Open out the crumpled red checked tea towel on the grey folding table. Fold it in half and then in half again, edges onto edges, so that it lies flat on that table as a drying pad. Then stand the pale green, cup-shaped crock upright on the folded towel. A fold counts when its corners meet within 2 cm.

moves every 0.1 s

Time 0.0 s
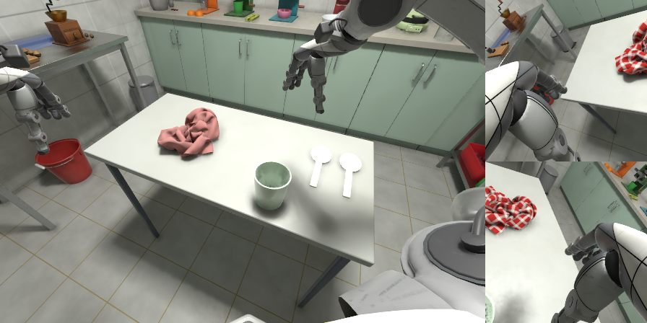C545 R534562364500600500464500593103t509490633i525612635m507613635r489613631e622540320 L403565337500600500536500407104t509510633i525388635m506387635r489387631e351544254 E479545

R500499499 L500499499
Lt500502500i500498499m500499500
Lt499509497i500488495m500493497r500497499
Lt498519490i500479487m500484490r500492495
Lt497524485i500475480m500476483r500482488
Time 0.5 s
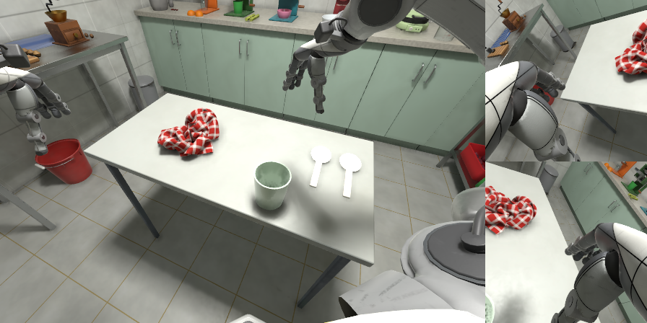C545 R534562364500600500464500593103t509490633i525612635m507613635r489613631e622540320 L403565337500600500536500407104t508515631i525381632m507384634r489385631e351544254 E479545

Lt498520486i500481482m500478482r500475481
Lt499512490m500488488r500482485
Lm500493492
Lr500494494
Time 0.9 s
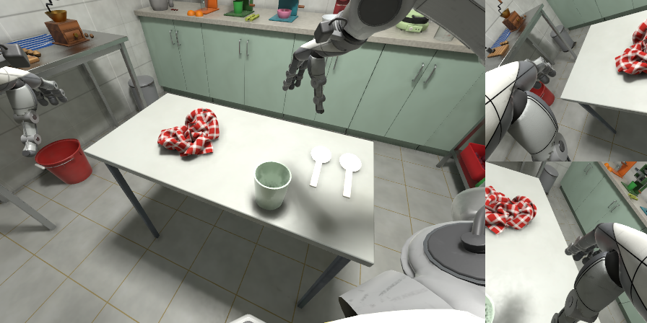C545 R534562364500600500464500593103t509490633i525612635m507613635r489613631e622540320 L403565337500600500536500407104t506539615i525358612m507360614r489361612e351544254 E479545

Li500501501m500499500r500498499
R502499501 L505500499t500497502i500505504m500505505r500504504
R504499504500501500500 L513501499500501500500t501493504i500508507m500508508r500509509
R508500509500503500500 L526503500500503500500t501492508i500510509m500511509r500512510
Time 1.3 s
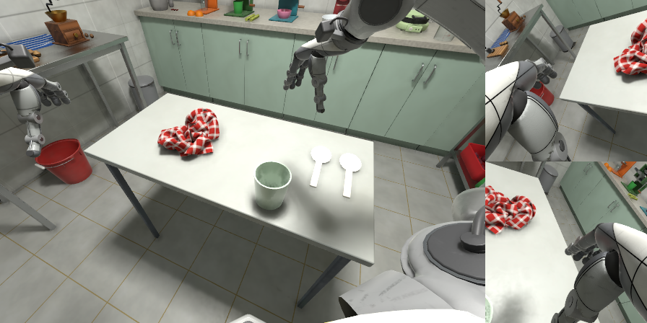C545 R535562365500600500465500594103t509490633i525612635m507613635r489613631e623540320 L405565337500600500535500406104t506537616i525362616m507362617r489363614e352544256 E479545

R512501514500504500500 L538504500500504500500t501489509i500510509m500510509r500505504
R515500518500504500500 L547505500500505500500t500493506i500502500m500501500r500503502
R517500520501504500500 L552505501500506500500t499483509i500509504m500505502r500503502
R517500521501505500500 L554506501500506500500t500500501i500502502m500502502e523498537
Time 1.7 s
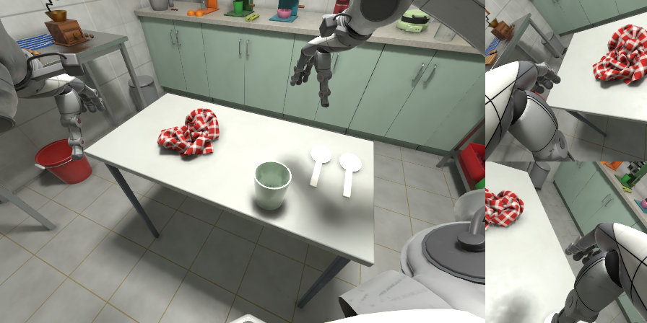C545 R540563373500600499470500595103t509490633i525612635m507613635r489613631e624540317 L424567337500600500529500404104t507525626i525370622m507369622r489370620e358546268 E479545

R517500521501505500500 L554506501500506500500t500501499i500501502e525487534
R516499520501505500500 L554506501500506500500t499502498i500496499m500498500e526487533
R517500520501505500500 L554506500501506499500t500500499i500503502m500503502r500502502
R516500521500505500500 L554506500501506499500t500501499i500501501m500501500r500500501e532490532
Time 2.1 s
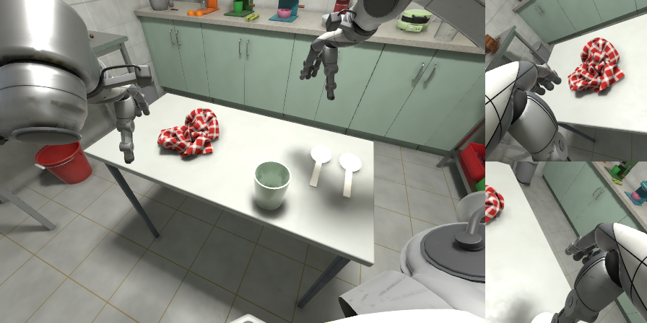C545 R548563382500600500477500597103t509490633i525612635m507613635r489613631e625540316 L447570338499600500521500402104t507523627i525371624m507371625r489372622e370541283 E479545

R516500521500505500500 L553506501500505499500e534485530
R515499519501504499500 L553507501500505499500r500499499e537491530
R515500518501504499500 L553509501500505499500e539500530
R513500516501505500500 L552512501501505499500
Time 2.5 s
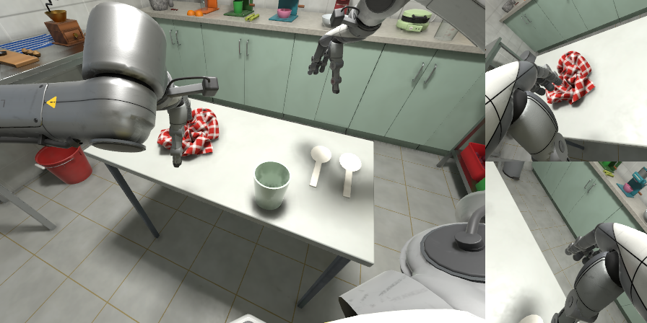C545 R554563391500600499483501599103t509490633i525612635m507613635r489613631e624541317 L469574339499600500513500401104t507524626i525373625m507373626r489372622e386537296 E479545

R511501514501505500500 L551514501501504499500
R509501512501504500500 L551517501500504499500
R509501511501504500500 L551518501500504500500
R509501511501505500500 L550518502501503500500
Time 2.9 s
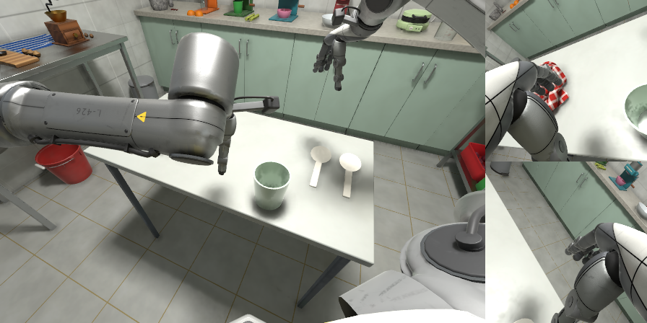C545 R559564397500600500490500599103t509490633i525612635m507613635r489613631e624542318 L491581339499600499507500400104t507524626i525373625m507373626r489372622e404540306 E479545

R509501510500505500500 L550518502501503499500
R508501510500504500500 L548518501501503499500
R507501509501503499500 L545516501501503499500e540494508
R506500507501503499500 L536513501501503499500e531487505
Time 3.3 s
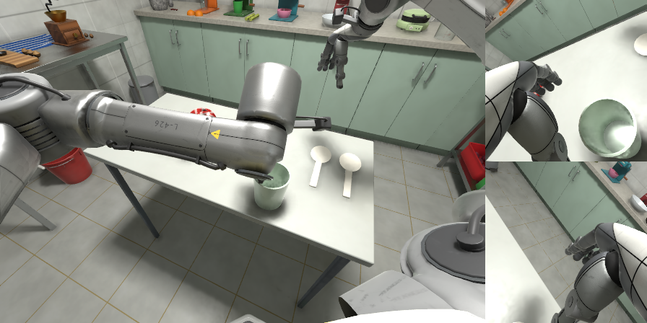C545 R563565402500600500496500600103t509490633i525612635m507613635r489613631e623542319 L512588340499600500503500400104t507524626i525373625m507373626r489372622e423541311 E479545

R504500504 L526509501e523493503
R502499502500501500500 L515505500
R500500501500501500500
L500498499
